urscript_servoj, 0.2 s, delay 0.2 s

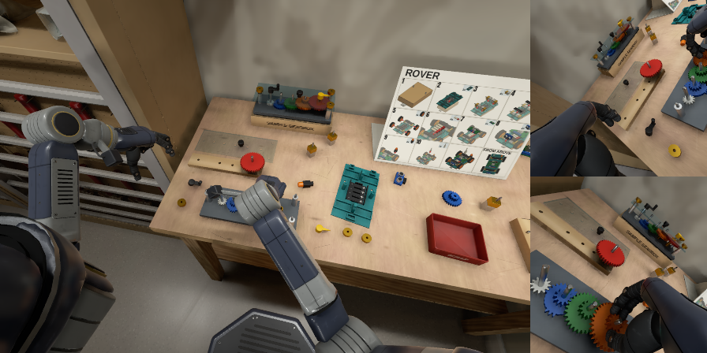R joints -59 22 13 85 -31 -80 45, 436 92 63, 0 -1 -100, 100 0 0, 20, tips 15 30 124, 24 65 125, 6 65 125, -10 41 58, -21 40 52. L joints 79 37 -51 98 57 -91 -36, 439 387 163, 0 0 -100, -90 43 0, 90, tips 15 6 124, 24 -99 125, 7 -99 125, -10 -40 66, -21 -39 59. Torso joints 654. Base. Head 12 55. Camera 103 17 684, 56 12 -82, 21 -98 0
servoj([-1.0342, 0.3840, 0.2195, 1.4768, -0.5426, -1.3919, 0.7774]) # right
rq_move(202) # right
set_thumb([0.015, 0.030, 0.124]) # right
set_index([0.024, 0.065, 0.125]) # right
set_middle([0.006, 0.065, 0.125]) # right
set_ring([-0.010, 0.041, 0.058]) # right
set_little([-0.021, 0.040, 0.052]) # right
servoj([1.3848, 0.6517, -0.8860, 1.7176, 0.9889, -1.5799, -0.6312]) # left
rq_move(16) # left
set_thumb([0.015, 0.006, 0.124]) # left
set_index([0.024, -0.099, 0.125]) # left
set_middle([0.007, -0.099, 0.125]) # left
set_ring([-0.010, -0.040, 0.066]) # left
set_little([-0.021, -0.039, 0.059]) # left
set_torso([0.654])
set_base([0.000, 0.000, 0.0000])
set_head([0.2095, 0.9608])

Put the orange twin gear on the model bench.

servoj([-1.0326, 0.3927, 0.2184, 1.4889, -0.5421, -1.4082, 0.7666]) # right
rq_move(242) # right
set_thumb([0.017, 0.047, 0.118]) # right
set_index([0.023, 0.056, 0.122]) # right
set_middle([0.006, 0.057, 0.122]) # right
set_ring([-0.011, 0.042, 0.057]) # right
set_little([-0.021, 0.041, 0.051]) # right
set_thumb([0.015, 0.005, 0.124]) # left
set_index([0.024, -0.100, 0.125]) # left
set_middle([0.007, -0.100, 0.125]) # left
set_little([-0.022, -0.039, 0.059]) # left
set_head([0.2079, 0.9593])
